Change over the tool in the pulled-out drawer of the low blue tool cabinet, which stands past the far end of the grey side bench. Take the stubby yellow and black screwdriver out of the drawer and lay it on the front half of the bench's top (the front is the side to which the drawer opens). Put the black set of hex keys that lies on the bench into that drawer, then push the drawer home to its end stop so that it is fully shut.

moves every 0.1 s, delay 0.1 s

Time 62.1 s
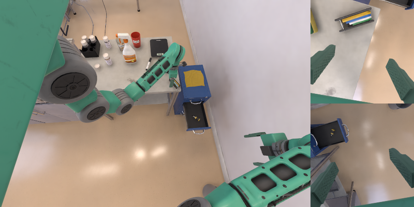C569 R609640250499600500507500400104e524582207 L528679368500600501507501400104e457630302

hold
B500501496
B499504487
B497508473
B496511459
B495515446
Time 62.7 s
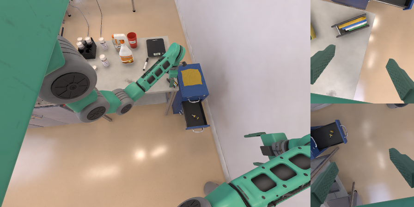C569 R609640250499600500507500400104e525582208 L528679368500600501507501400104e457630301

B495518437
B495520429
B494522423
B494522420
B494522422
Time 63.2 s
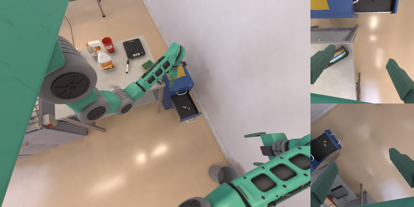C569 R609640250499600500507500400104e525582208 L528679368500600501507501400104e456630301

B494521425
B494520431
B495517440
B496514448
B497511460
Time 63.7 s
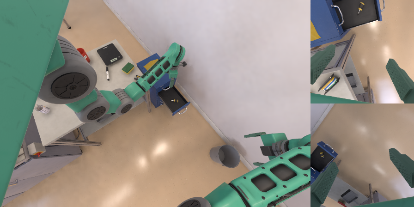C569 R609640250499600500507500400104e525582208 L528679368500600501507501400104e457629301

B498507474
B499503489
hold
hold
hold
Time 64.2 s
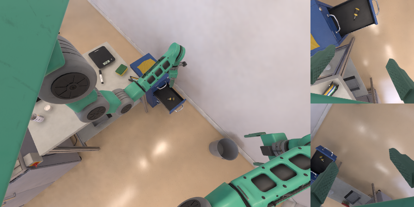C569 R609640250499600500507500400104e524582207 L528679368500600501507501400104e458630302

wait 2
R500501500 L500501500
R500504500e500504500 L500504500e500504500
R500508500e500509500 L500508500e500509500
R500512500e500513500 L500512500e500513500
R500515500e500515500 L500515500e500515500
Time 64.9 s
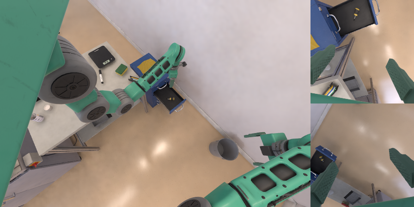C569 R609641250499600500507500400104e524582207 L528679368500600501507501400104e457630302

R500518500e500518500 L500519500e500518500
R500522500e500521500 L500522500e500521500
R500525500e500524500 L500525500e500524500
R500528500e500525500 L500527500e500525500
R500527500e500524500 L500527500e500524500
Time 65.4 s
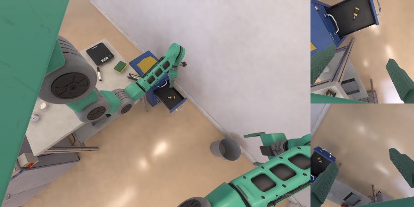C569 R609641250499600500507500400104e524582207 L528679368500600501507501400104e457630302

R500526500e500523500 L500526500e500524500
R500523500e500523500 L500524500e500523500
R500522500e500523500 L500522500e500522500
R500524500e500524500 L500523500e500523500
R500525500e500523500 L500524499e500524500
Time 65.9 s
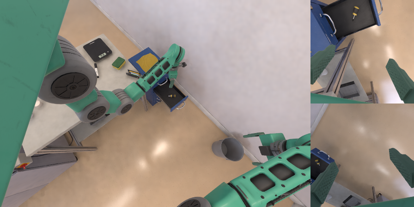C569 R609642250499600500507500400104e524582207 L528680368500600501507501400104e457630302

R500523500e500523500 L500523499e500523500
R500523500e500524500 L500523500e500523500
R500523500e500524500 L500524500e500523500
R500523500e500523500 L500524500e500524500
R500522500e500523500 L500522500e500524500
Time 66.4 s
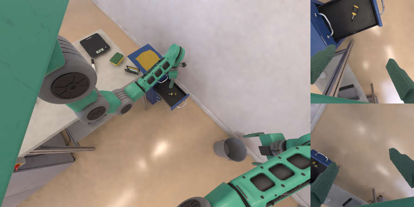C569 R609642250499600500507500400104e524582207 L528680368500600501507501400104e457630302

R500523500e500523500 L500522500e500523500
R500524500e500523500 L500523500e500523500
R500523500e500522500 L500523500e500522500
R500521500e500523500 L500522500e500523500
R500523500e500523500 L500523500e500523500
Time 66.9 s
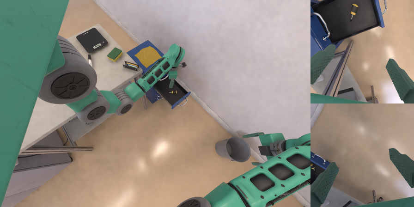C569 R609642250499600500507500400104e524582207 L528680368500600501507501400104e457630302

R500523500e500523500 L500523500e500523500
R500523500e500523500 L500522500e500522500
R500522500e500524500 L500523500e500523500
R500523500e500523500 L500524500e500524500
R500522500e500522500 L500522500e500523500
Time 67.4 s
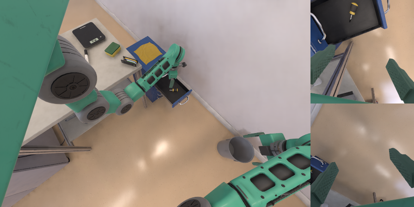C569 R609642250499600500507500400104e524582207 L528680368500600501507501400104e457630302

R500523500e500522500 L500522500e500522500
R500522500e500522500 L500522500e500522500
R500521500e500521500 L500521500e500521500
R500521500e500522500 L500521501e500521500
R500521500e500522500 L500521500e500522500
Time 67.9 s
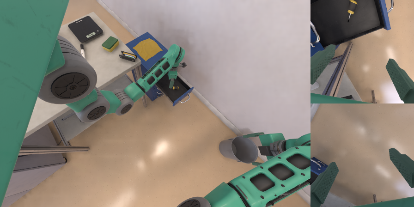C569 R609642250499600500507500400104e524582207 L528680368500600501507501400104e457630302

R500522500e500522500 L500522500e500522500
R500522500e500522500 L500521500e500522500
R500523500e500523500 L500522500e500522500
R500523500e500523500 L500524500e500523500
R500523500e500522500 L500523500e500522500
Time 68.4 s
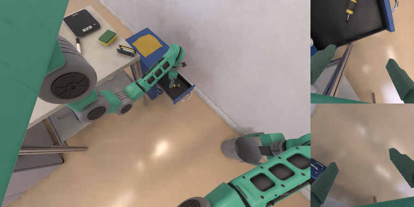C569 R609642250499600500507500400104e524582207 L528680368500600501507501400104e457630302

R500522500e500522500 L500522500e500523500
R500521500e500522500 L500521500e500522500
R500521500e500522500 L500522500e500522500
R500522500e500522500 L500521500e500522500
R500520500e500522500 L500520500e500522500
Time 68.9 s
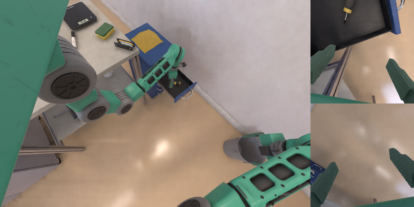C569 R609642250499600500507500400104e524582207 L528680368500600501507501400104e457630302

R500518500e500522500 L500518500e500521500
R500513500e500519500 L500514500e501518501
R500510500e500513500 L500511500e500514500
R500506500 L500506500
Re500502500 Le500502500
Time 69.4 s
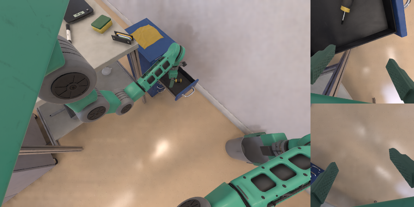C569 R609640250499600500507500400104e524582207 L528679368500600501507501400104e457630302

hold
R500501500 L500501500
hold
hold
L504501503500500500466
L508501507
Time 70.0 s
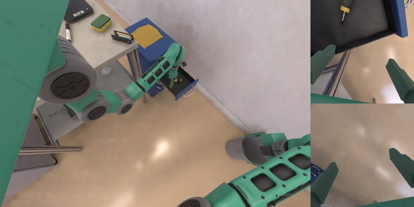C569 R609641250499600500507500400104e524582207 L528679368500600501507501400104e457630302

L515501512500501500500
L519502516500502500500
L524504520500504500500
L525506521500505500500
L526509522500506500500
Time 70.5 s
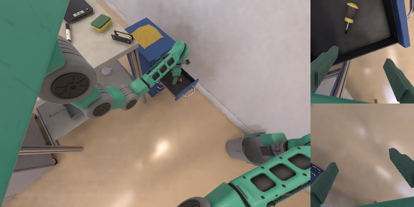C569 R609641250499600500507500400104e524582207 L535680374500600500505500400086e464628308

L524513521501506499500
L522519520501505499500
L519524517501504499500
L516529514500503500500
L512531510
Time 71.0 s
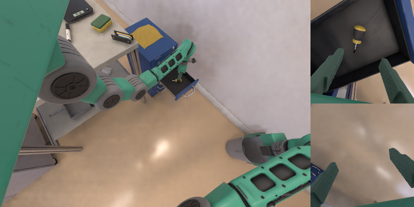C569 R609641250499600500507500400104e524583207 L547687384500600500496500400070e475623318

L508533507
L505534504
L503533502
L502531502
L501526501
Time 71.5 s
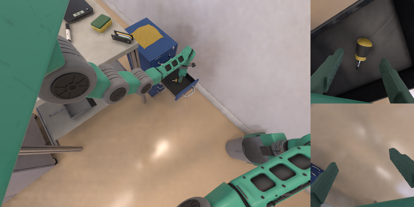C569 R609641250499600500507500400104e524583207 L551703388499600500494500400070e481619324

L500521501
L500515500
L500511500
L501505500
hold
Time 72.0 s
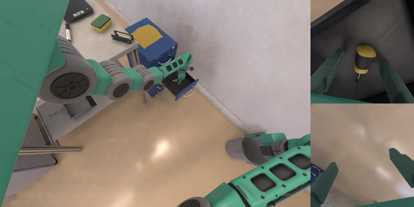C569 R609641250499600500507500400104e524582207 L551713388500600500494500400070e484616326

hold
hold
L500500500500500500460
L500500500500500500460
L500500500500500500460
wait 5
L500500500500500500460
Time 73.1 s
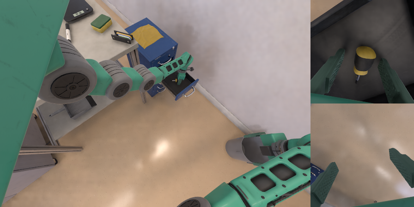C569 R609641250499600500507500400104e524582207 L551713388500600500494500400061e484616326

L500500500500500500460
L500500500500500500460
L500500500500500500461
hold
hold
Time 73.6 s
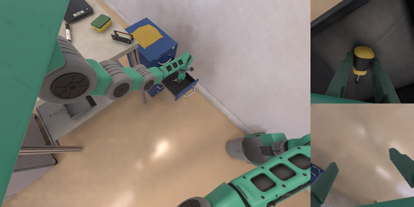C569 R609641250499600500507500400104e524582207 L551713388500600500494500400034e484616326

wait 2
L500495500
L499489500
L498480500
L497475499
L495470497
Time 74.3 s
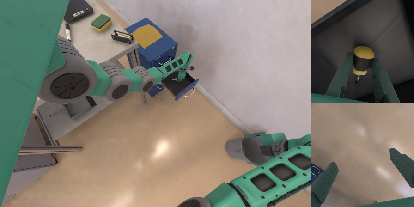C569 R609641250499600500507500400104e524582207 L551710388500600500494500400034e483618325

L492469495500500500500
L489469494
L485473493
L481475491
L478479489
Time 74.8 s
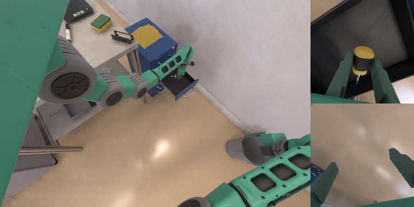C569 R609641250499600500507500400104e524582207 L547695385501600501494501400034e475623319

L476482488
L475486488
L476490489
L479494491
L484496493500500500500
